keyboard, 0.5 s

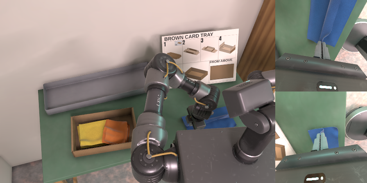R 465 1145 740, -7 97 24, 25 25 -94, 2. L 242 1145 680, -6 97 25, 26 26 -93, 2. Base. Camera 1203, -2 79 61, 100 2 0

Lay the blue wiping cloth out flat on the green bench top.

R> d5 f25 s22 i4 j1 x2 L> d5 f26 s23 i4 j1
